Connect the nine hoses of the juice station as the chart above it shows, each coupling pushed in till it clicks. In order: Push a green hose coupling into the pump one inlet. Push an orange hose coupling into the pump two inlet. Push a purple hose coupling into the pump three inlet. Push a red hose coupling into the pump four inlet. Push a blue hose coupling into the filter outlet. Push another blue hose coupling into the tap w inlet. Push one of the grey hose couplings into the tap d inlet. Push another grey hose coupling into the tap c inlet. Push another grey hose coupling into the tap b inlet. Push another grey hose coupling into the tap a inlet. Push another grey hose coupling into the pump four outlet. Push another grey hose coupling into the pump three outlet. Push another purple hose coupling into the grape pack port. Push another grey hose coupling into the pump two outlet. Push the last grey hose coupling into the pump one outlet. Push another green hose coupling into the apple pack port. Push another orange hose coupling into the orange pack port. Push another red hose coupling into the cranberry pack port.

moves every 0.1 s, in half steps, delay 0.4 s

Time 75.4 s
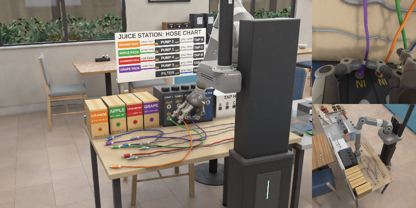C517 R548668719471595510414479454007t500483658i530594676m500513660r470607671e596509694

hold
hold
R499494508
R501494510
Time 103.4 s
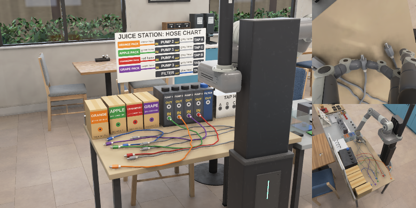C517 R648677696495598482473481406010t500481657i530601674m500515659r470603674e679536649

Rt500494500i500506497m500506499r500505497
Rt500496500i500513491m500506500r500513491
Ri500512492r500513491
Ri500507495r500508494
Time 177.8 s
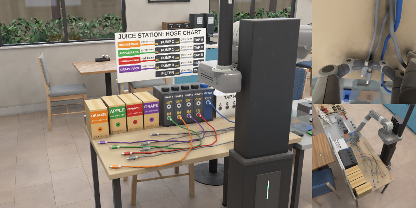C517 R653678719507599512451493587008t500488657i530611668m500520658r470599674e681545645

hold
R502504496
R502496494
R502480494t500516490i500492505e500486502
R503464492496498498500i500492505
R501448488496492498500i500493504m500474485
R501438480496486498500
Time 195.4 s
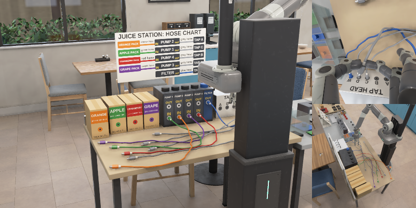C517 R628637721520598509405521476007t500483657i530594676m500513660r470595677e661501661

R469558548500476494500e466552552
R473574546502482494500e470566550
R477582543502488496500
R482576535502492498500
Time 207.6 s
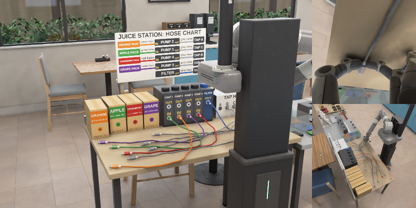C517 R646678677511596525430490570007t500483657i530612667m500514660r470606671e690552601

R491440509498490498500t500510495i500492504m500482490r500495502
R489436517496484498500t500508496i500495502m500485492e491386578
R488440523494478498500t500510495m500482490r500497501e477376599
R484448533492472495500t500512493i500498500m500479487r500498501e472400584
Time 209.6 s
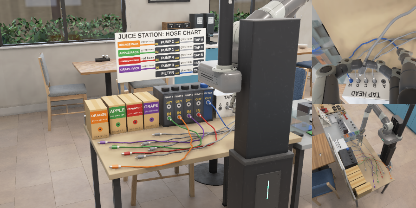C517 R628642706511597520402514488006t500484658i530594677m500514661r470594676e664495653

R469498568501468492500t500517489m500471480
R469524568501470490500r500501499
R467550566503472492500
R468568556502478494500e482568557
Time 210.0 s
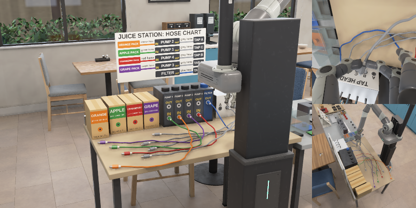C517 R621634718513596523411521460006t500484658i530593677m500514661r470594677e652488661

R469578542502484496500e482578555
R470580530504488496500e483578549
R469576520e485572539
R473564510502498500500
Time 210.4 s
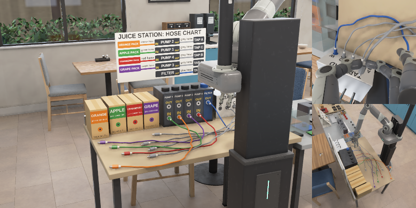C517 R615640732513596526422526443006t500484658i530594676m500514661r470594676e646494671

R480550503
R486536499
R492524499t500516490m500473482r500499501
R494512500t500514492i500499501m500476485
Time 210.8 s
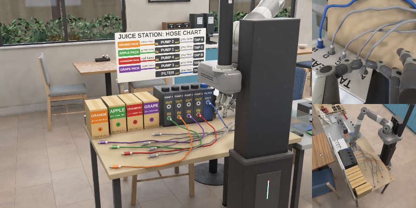C517 R607659740513595528428529436006t500484658i530594676m500514661r470595676e641514683

Rt500511494i500496502m500481489r500496502
R500500500t500508496m500485492
Ri500499500r500499500
Ri500502499r500501499
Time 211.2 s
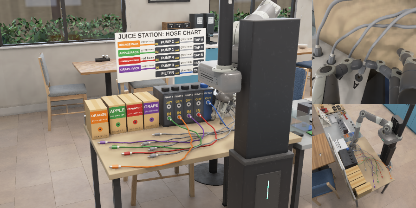C517 R605665740513595529428529436006t500484658i530594676m500514661r470595676e640519685

R500500504
R497498510502500502500
R495498514504498502500i500502500r500502499
R495500514
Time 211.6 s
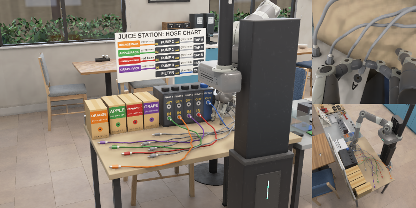C517 R604666740513595529428529436006t500484658i530591677m500514661r470591678e639519686

R495504512
R495504510
R495502508
R493502510500498502500t500510494i500500499m500482489
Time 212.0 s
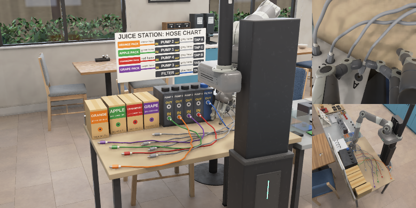C517 R604666742512595530429529436006t500484658i530594677m500514661r470593676e639520686

R493500510500494502500t500512493m500479487r500501500
R491498507500490504500t500513492m500477485e510502495
R490496505500488504500t500515491m500474483
R488494503502488504500t500517489m500472481
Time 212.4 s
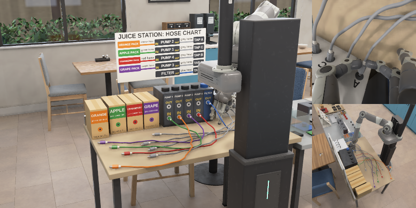C517 R603666743512594531428530437006t500484658i530595677m500514661r470594676e639520686

R486492503502488504500t500518489m500471480
R484490503502490504500
R484492503500492502500
hold
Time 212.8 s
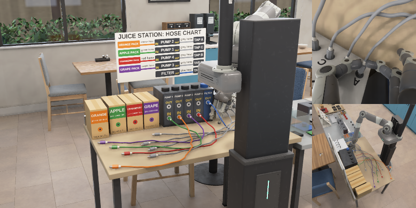C517 R602665744509594531431529434006t500484658i530595676m500513661r470595676e640520685

hold
hold
hold
R484492499
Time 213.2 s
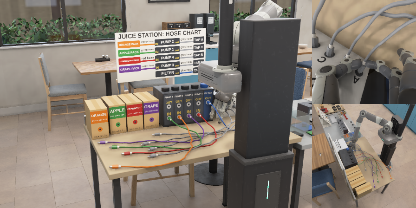C517 R602665744506595532434528431006t500483659i530595676m500513661r470595676e641519685

R482490499
R480490499
R478492498t500520487m500471479
hold
hold
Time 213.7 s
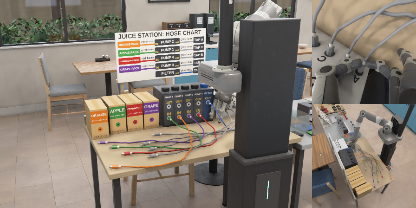C517 R602664745506595532434528430006t500483659i530595676m500513661r470595676e641519685

R478494500
R476494502
R474494506
R473494510
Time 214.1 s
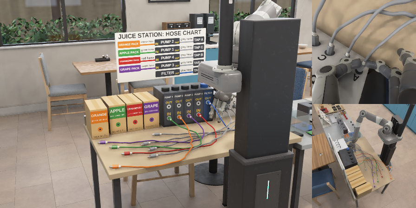C517 R601664745506595532433528431007t500482660i530595676m500513661r470595676e640518685

R473496512
R473496512
hold
hold
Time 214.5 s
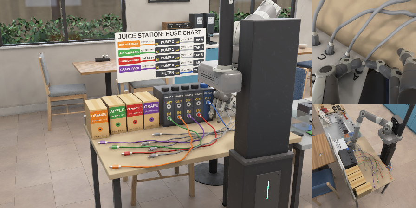C517 R600664745507595532433528431007t500482660i530595676m500513661r470595676e639518685

R480494499
R480494495
R482496495t500515489i500508497m500479485r500508496
Rt500505495i500520489m500495494r500520489
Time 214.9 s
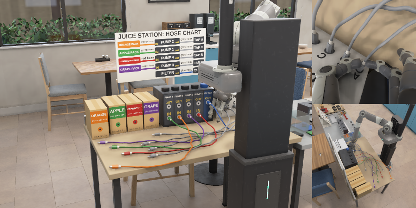C517 R600664746507595532433528431007t500482660i530595676m500513661r470595676e639519686

Rt500497497i500522487m500506498r500522487
R484496497t500497498i500518488m500509499r500516489
Rt500498497i500513490m500509500r500512491
Rt500500497m500504501r500512489
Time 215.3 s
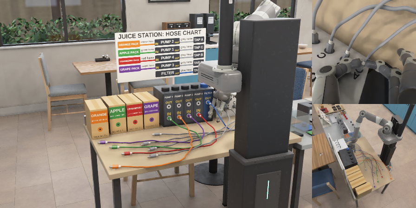C517 R600664746506595532433528431007t500481661i530597675m500512661r470597675e639518686

Rr500513488
Rr500510491
R488494493t500501500m500499500r500510491
Rr500508492
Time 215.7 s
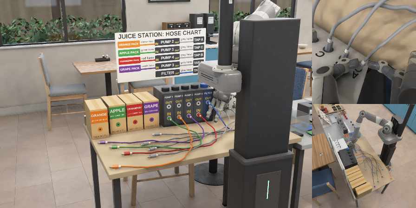C517 R599664746505594532435528430021t500476659i530622659m500520659r470618663e639518685

Rr500507493
Rt500502500r500507492
R491496491
R500490476t500502500
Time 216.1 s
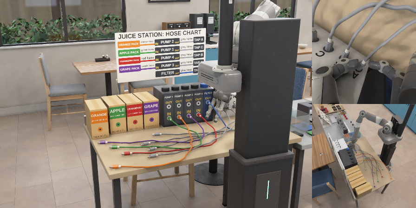C517 R599664746505594533435528429021t500476657i530624658m500521660r470625656e639518685

R509482461e527482480
R514468469t500502500r500506493e524468478
R521452487t500501500e514454477
R526434496r500504496
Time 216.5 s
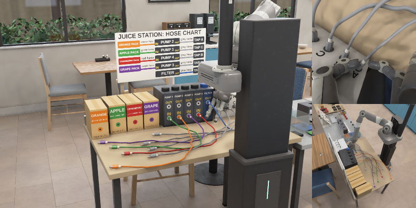C517 R599663745505594533435528429020t500477658i530624658m500520660r470627654e639518685

R532418494t500499500r500504496
R535418486r500503496
R531426480r500501498e513430453
R526440470r500502497
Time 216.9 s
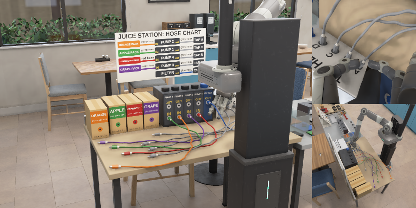C517 R603655740505594533435528429018t500478658i530624658m500520660r470628654e644512681

R519452459498498504500t500498500m500502500
R501470452496492504500r500501500
R481486451496488502500t500499500r500499502
R455500451496484502500r500499502
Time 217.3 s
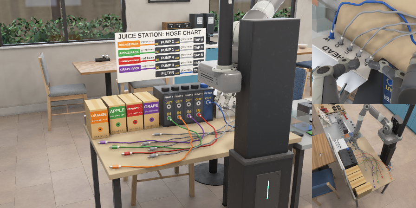C517 R610638738506594534435529430019t500478658i530624658m500520660r470622658e645495672

R437508450494478504500e494500504
R424516447494474504500e491510515
R414522444494470502500e482516527
R408518443492468501500e474514530
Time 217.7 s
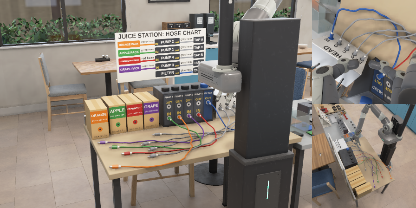C517 R607633725502595532441526424022t500476658i530624658m500522660r470626656e646486665

R408510443492470503500e468506528
R408506445492470501500e456502531
R407502449492468501500
R407500449492466501500
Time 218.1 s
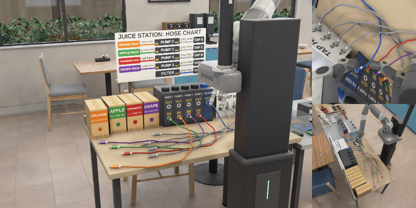C517 R591636715495596527456522413022t500476658i530624658m500522660r470625657e644488668

R409496448492464501500
R414498446490464499500e436496526
R416500444490464499500e436502526
R416502444492464499500e432504525
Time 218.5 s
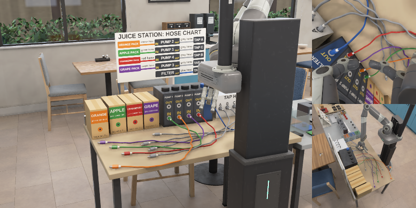C517 R570637703488597520478517404022t500476658i530624658m500522660r470625657e634489675

R416502446492466497500e428506525
R411502448490466497500e426512523
R411502452490464497500e426516521
R413504454492466497500e426522521
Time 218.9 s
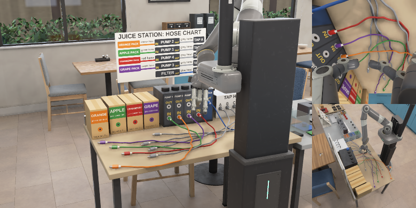C517 R551637690484598509506510401022t500476658i530624658m500522660r470625657e620488681

R415506454494470498500e429528519
R421516456494474496500e429536519
R423524461496476496500e425540517
R427534461496480498500e425548515
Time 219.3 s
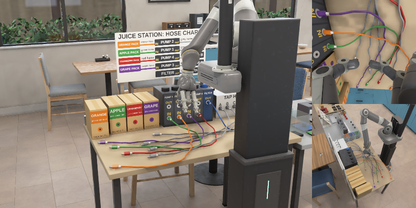C517 R529638678486599498535503407022t500476658i530624658m500522660r470625657e599492687

R433544461498486500500e429552513
R438548464498488500500
R438548464498488498500
R440548464498488498500
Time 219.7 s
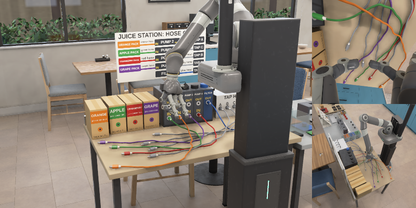C517 R513642669490599493551499414022t500476658i530624658m500522660r470625657e586498690

R442546466500488500500
R452538471500490500500
R461530477500492500500e460538493
R473520484500494500500
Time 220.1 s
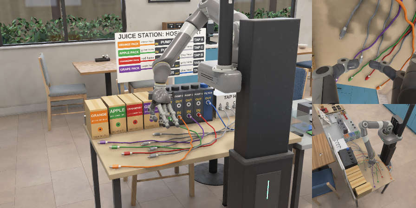C517 R498654660493599489560496420022t500476658i530624658m500522660r470625657e566513692

R485512491
R492504497
R498500498
hold
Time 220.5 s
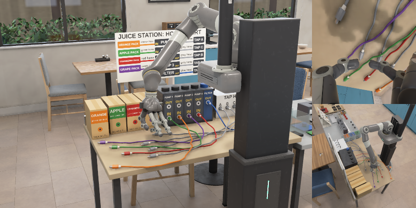C517 R489661655494599489565495424022t500476658i530624658m500522660r470625657e557520690

hold
R502514502500494500500
R504530502500490500500
R504548502498486500500
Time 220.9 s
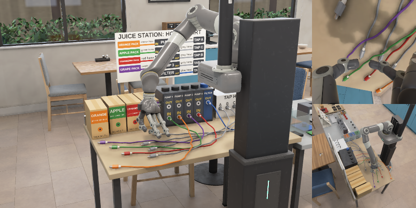C517 R488662654494599489565496424022t500476658i530624658m500522660r470625657e555522689

R504558506500482500500
R502558504500488500500
R500548502500494502500e492544499
R500532500e496530500
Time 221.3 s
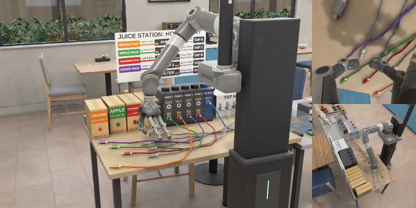C517 R488668655495599488571495429022t500476658i530624658m500522660r470625657e553527690

R500516500e498514500
R504512498
Rt500502502m500496500
R504510498m500495500
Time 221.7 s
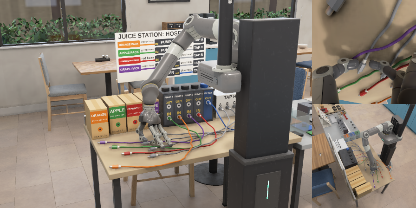C517 R488678655495599487575495434021t500477657i530624658m500522660r470625657e551534689

Rt500497502m500495500
Rm500495500
Rt500497503m500499500
Rt500504500i500499501m500490495r500498501
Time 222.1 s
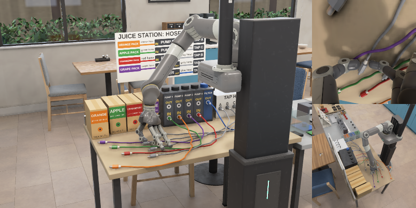C517 R488678656494599488575497434018t500479655i530624658m500520660r470625657e551535689

Rt500511497i500496504m500481488r500495504
Rt500516493i500492507m500475483r500492507
Rt500516493i500491507m500477485r500493505
Ri500492506r500494505
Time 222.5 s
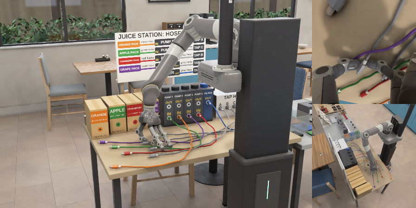C517 R488678655494599488575497434014t500478655i530624658m500516660r470624657e551535689

Rt500516493i500492506m500479487r500493505
Ri500492506m500478487r500492505
Rt500517492r500493505
Rt500517492i500492505m500477486r500492505
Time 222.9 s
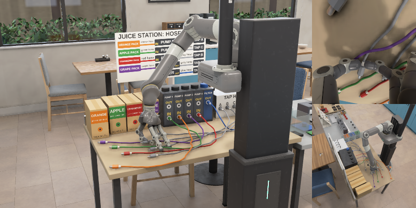C517 R488678656494599488575496434006t500481655i530617663m500510657r470615665e551535689

hold
Rt500518491i500493505m500476484r500494504
Ri500492505r500493504
hold
